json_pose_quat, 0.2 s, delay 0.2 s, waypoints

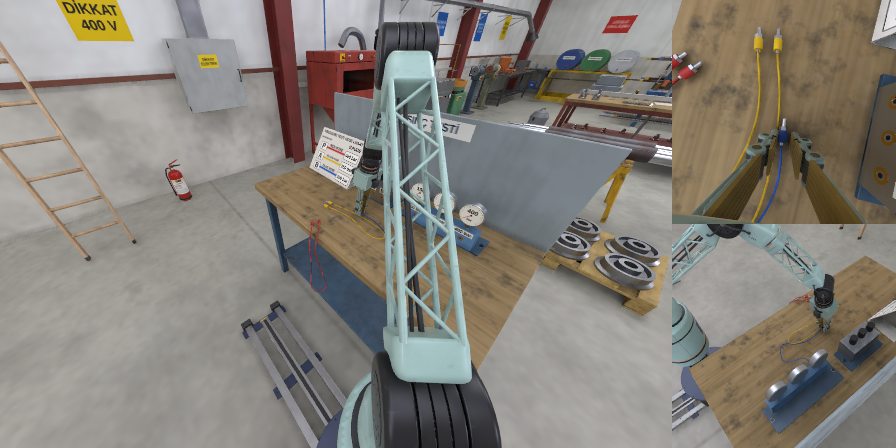R 708 -577 32, 12 2 -99, 12 -99 -1, 24. Base. Camera 46 154 716, 60 -50 -62, -65 -76 0
{"arm": {"position": [0.708, -0.577, 0.032], "rotation": [0.006, -0.996, -0.060, -0.059], "gripper": 0.024}, "base": [0.000, 0.000, 0.000]}

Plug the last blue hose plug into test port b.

{"arm": {"position": [0.708, -0.577, 0.027], "rotation": [0.003, -0.996, -0.058, -0.061], "gripper": 0.000}, "base": [0.000, 0.000, -0.001]}
